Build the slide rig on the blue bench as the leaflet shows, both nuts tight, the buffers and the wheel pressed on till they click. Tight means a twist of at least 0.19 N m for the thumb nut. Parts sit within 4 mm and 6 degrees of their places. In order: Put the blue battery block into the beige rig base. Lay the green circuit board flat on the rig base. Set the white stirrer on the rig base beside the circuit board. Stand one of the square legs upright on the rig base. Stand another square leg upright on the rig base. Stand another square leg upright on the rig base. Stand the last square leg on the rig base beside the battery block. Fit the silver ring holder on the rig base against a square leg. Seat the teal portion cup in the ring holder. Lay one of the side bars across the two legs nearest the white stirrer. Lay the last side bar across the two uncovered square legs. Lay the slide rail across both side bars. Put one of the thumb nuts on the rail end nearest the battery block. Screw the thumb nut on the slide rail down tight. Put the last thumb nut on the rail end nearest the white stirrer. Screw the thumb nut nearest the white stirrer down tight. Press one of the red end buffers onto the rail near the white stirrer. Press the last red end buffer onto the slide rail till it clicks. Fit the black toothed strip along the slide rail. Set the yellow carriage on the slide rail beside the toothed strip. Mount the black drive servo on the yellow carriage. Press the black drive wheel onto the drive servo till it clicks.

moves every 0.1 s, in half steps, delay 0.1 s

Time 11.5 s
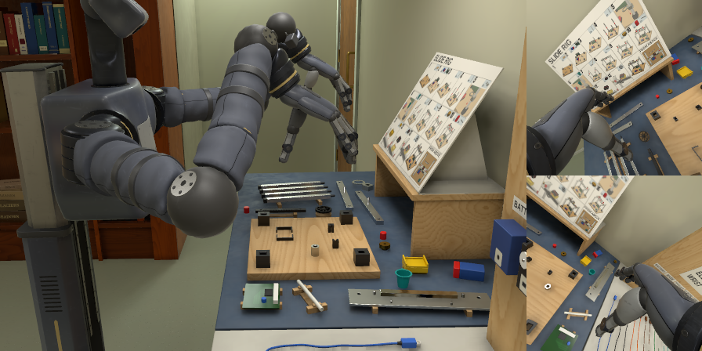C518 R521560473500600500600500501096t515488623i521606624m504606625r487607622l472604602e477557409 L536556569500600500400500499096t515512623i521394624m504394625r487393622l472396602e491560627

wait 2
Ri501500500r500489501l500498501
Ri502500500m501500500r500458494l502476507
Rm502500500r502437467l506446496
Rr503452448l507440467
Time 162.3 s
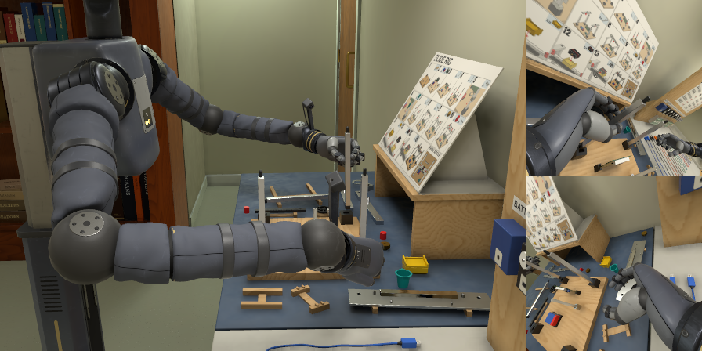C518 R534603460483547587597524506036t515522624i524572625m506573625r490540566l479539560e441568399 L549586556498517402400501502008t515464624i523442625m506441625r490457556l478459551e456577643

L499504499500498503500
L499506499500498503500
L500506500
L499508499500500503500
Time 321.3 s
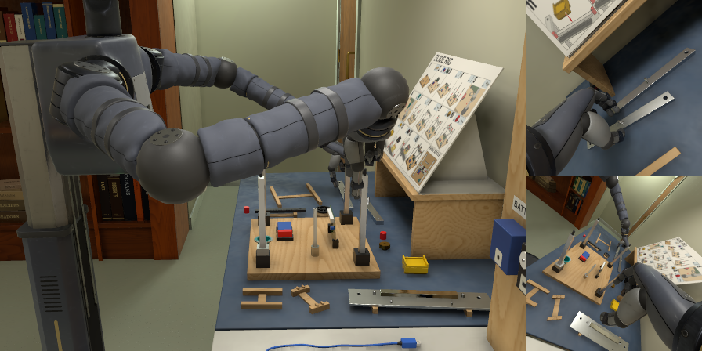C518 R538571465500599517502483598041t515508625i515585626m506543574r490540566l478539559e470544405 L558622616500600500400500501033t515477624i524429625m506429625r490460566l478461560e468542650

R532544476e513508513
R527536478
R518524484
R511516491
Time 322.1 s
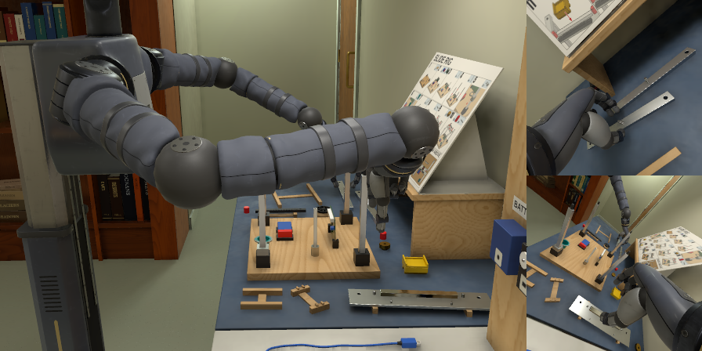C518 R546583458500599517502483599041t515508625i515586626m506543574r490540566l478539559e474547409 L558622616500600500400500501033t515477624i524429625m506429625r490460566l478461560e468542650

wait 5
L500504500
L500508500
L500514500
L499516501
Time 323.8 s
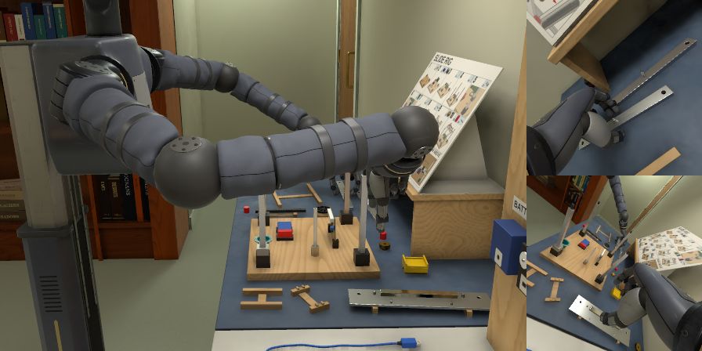C518 R546582458501599517502483599041t515508625i515586626m506543574r490540566l478539559e474547409 L558629616500600500400500501033t515477624i524429625m506430625r490460566l478461560e469545649

hold
Lt500496500i500504500m500504500
hold
Lm500504500
Lt500497500i500504500m500504500
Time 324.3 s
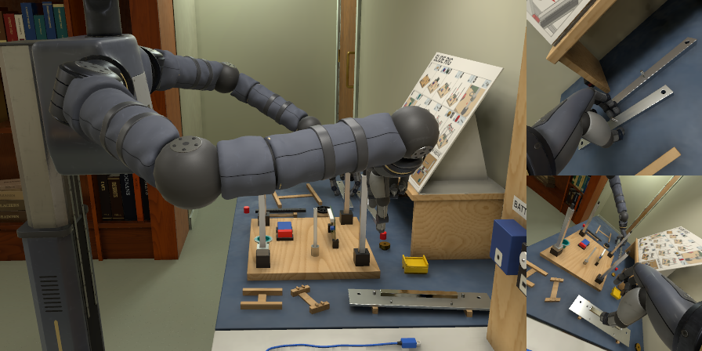C518 R546583458500599517502483599041t515508625i515586626m506543574r490540566l478539559e474547409 L558629616500600500400500501025t515474624i524433625m506434625r490460566l478461560e469545649

Lt500497500m500504500
Lt500497500i500504500m500504500
Lt500497500i500504500m500504500
Lt500496500i500504500m500499500
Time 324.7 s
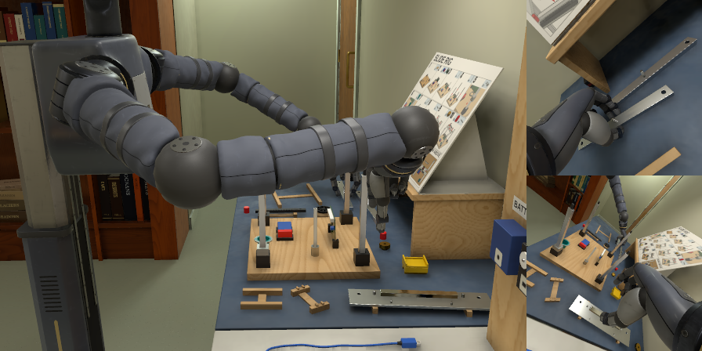C518 R546583458500599517502483599041t515508625i515586626m506543574r490540566l478539559e474547409 L558629616500600500400500501018t515471624i524437625m506438625r490460566l478461560e469545649

Lt500501500i500504500
Lt500497499i500501500m500502499
Lt500491498i499503499m500506499r500500498l501500498
Lt501484495i499506497m500508497r500500497l501500497
Lt501483495i499507497m500508497r500500497
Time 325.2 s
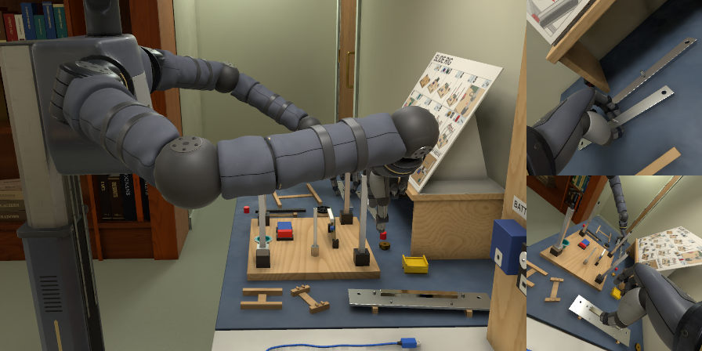C518 R546583458501599517502483599041t515508625i515586626m506543574r490540566l478539559e474547409 L558629616500600500400500501016t515470624i524439625m506439625r490460565l479461559e469545649

L500498500t502483495i499507498m499508497r500500497l501500497
L500492500r500500497
L500486500r500500497l501500498
L497480500t501484495i498508497m500509496r500500497l500500498
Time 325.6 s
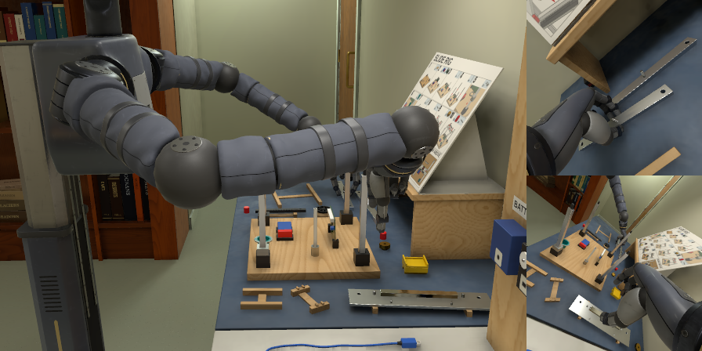C518 R546583459500599517502483599041t515508625i515586626m506543574r490540566l478539559e474547409 L558628616500600500400500501015t516469624i524439625m506439625r490460561l480461556e469545649

L497476500
L500476500r500499497l500500498
L501478499
L501482499
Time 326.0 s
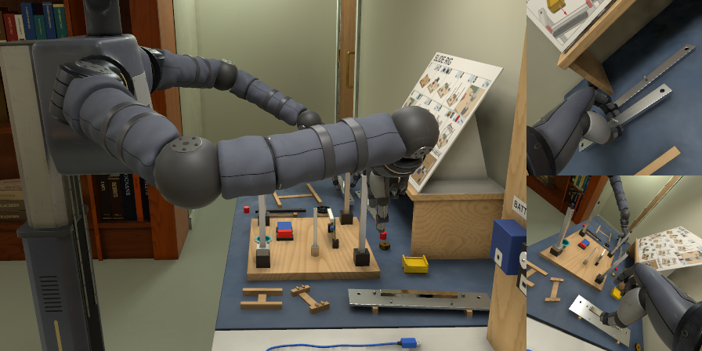C518 R546583458500599517502483599041t515508625i515586626m506543574r490540566l478539559e474547409 L558624616500600500400500501015t516469624i523439625m506439625r490460558l479461553e468543650

L501484499r500499499l500499499
L500490500
L499494501
Lr499499499l500499499
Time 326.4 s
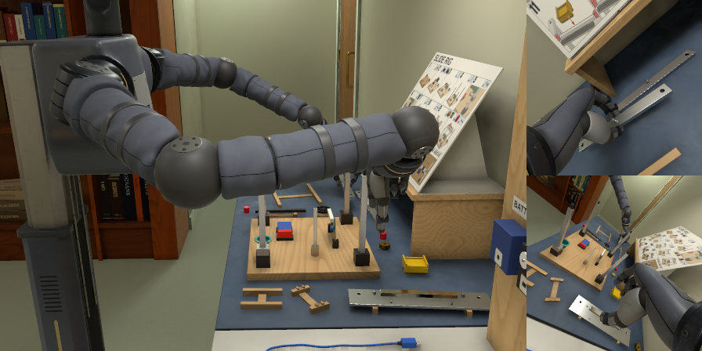C518 R546583458500599517502483599041t515508625i515586626m506543574r490540566l478539559e474547409 L558621616500600500400500501015t516469624i523439625m506439625r491459557l479460552e467542651

hold
hold
L496488499
L493476496
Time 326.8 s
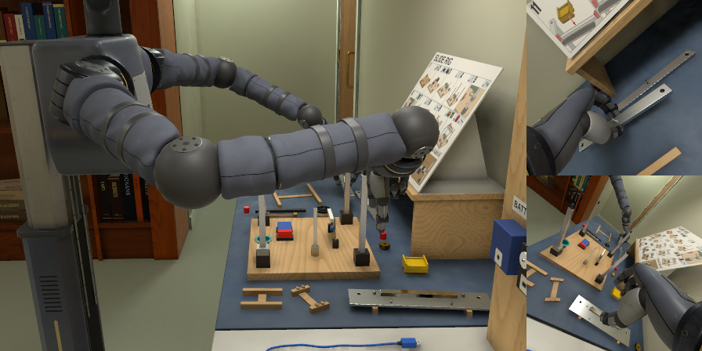C518 R547583458500599517502483599041t515508625i515586626m506543574r490540566l478539559e474547409 L558620616500600500400500501015t516469624i523439625m506439625r490458556l478459551e467542651

L490460496500502500500
L489448495e489472511
L489442495
L489444495
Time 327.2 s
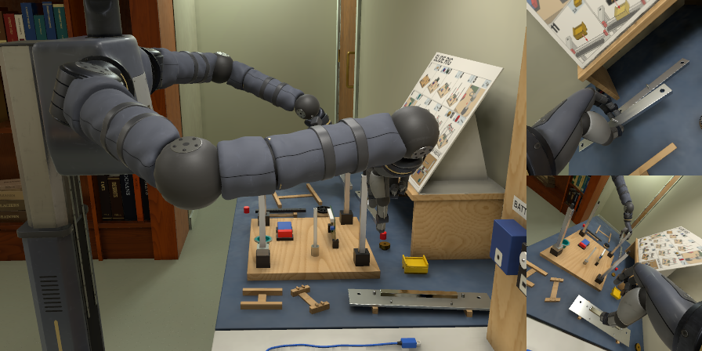C518 R546583459500599517502483599041t515508625i515586626m506543574r490540566l478539559e474547409 L555610615500600500400500502015t516469624i523439625m506439625r490458556l478459551e464537653

L490446496500502500500
L490448496
L489444495
L489444495
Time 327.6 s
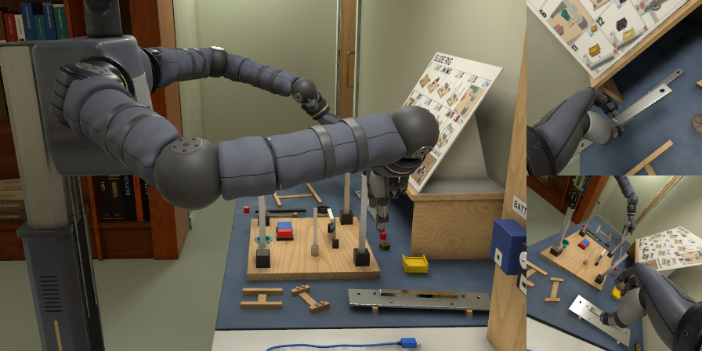C518 R546582459500599517502483599041t515508625i515586626m506543574r490540566l478539559e474547409 L553598614500600500400500503015t516469624i523439625m506439625r490458556l478459551e461533656

L491450494500502500500
L493458496
L496470499
L496482499
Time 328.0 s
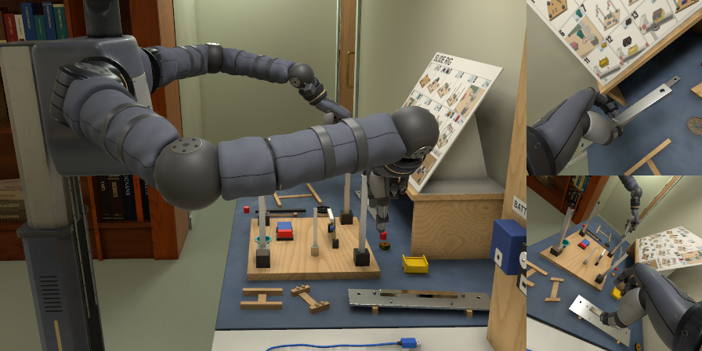C518 R546583458500599517502483599041t515508625i515586626m506543574r490540566l478539559e474547409 L552589613501600500400501504015t516469624i523439625m506439625r490458556l478459551e459531657

L497490500t500484495i500507498r500499500l500499500
hold
hold
hold
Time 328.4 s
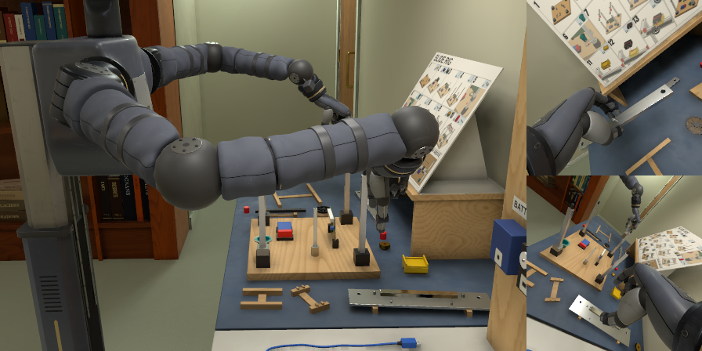C518 R546583458500599517502483599041t515508625i515586626m506543574r490540566l478539559e474547409 L551588613501600500400501504015t515469624i524439625m506439625r490457556l478458551e458530657

L496490493500504500500
L490476487500508500500e496486501
L483458480500510500500
L478446473500514500500
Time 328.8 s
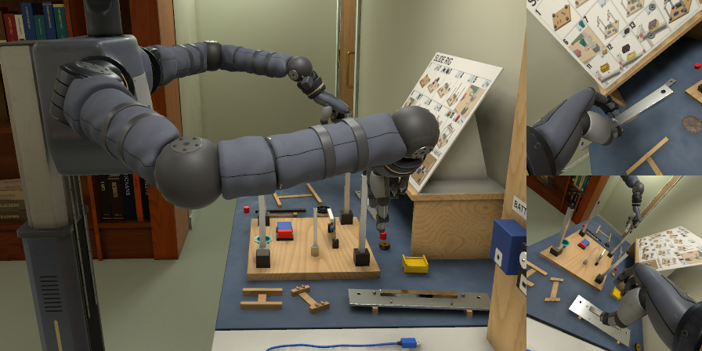C518 R547582459500599517502483599041t515508625i515586626m506543574r490540566l478539559e474547409 L549583610501600500400501509015t515469624i524439625m506439625r490457556l478458551e457528657

L480446472499516501500
L484450473499514501500
L484450473501514501500
L481450471500516500500
